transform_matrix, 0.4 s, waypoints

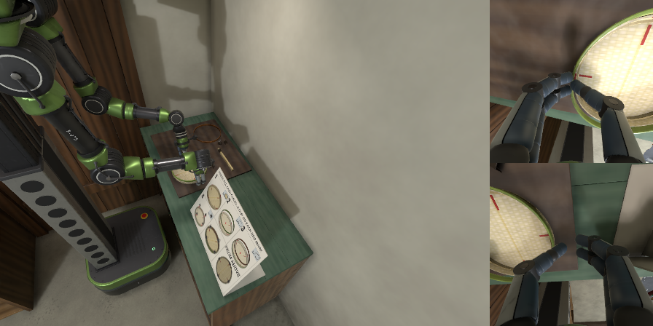R 476 -178 82, 0 -1 -100, 2 -100 1, 12, tips 0 -15 145, 12 14 146, -12 14 146. L 468 45 63, 0 19 -98, 2 -98 -19, 0, tips 0 7 144, 12 -6 146, -12 -6 146. Base. Camera 253 -890 1035, 38 56 -74, 88 -47 10
right matrix: 1.000 0.023 0.003 0.476 0.023 -1.000 -0.005 -0.178 0.003 0.005 -1.000 0.082; gripper: 0.012; thumb: 0.000 -0.015 0.145; index: 0.012 0.014 0.146; middle: -0.012 0.014 0.146
left matrix: 1.000 0.022 0.000 0.468 0.022 -0.982 0.185 0.045 0.004 -0.185 -0.983 0.063; gripper: 0.000; thumb: 0.000 0.007 0.144; index: 0.012 -0.006 0.146; middle: -0.012 -0.006 0.146
base: 0.000 0.000 0.000

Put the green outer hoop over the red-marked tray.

right matrix: 1.000 0.024 0.003 0.473 0.024 -1.000 -0.005 -0.138 0.003 0.005 -1.000 0.069; thumb: 0.000 -0.016 0.146; index: 0.012 0.015 0.147; middle: -0.012 0.015 0.147
left matrix: 1.000 0.022 0.003 0.468 0.021 -0.987 0.157 0.048 0.007 -0.157 -0.988 0.052; thumb: 0.000 -0.015 0.132; index: 0.012 0.015 0.135; middle: -0.012 0.015 0.135
